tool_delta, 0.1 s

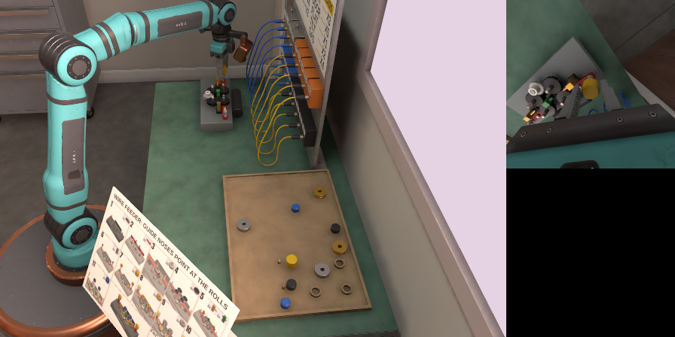R -97 913 1432, 0 100 0, 35 0 94, 37. Base. Camera 1018, 1 71 70, 100 -2 0

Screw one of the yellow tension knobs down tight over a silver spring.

R500499500500500436500 B500500500
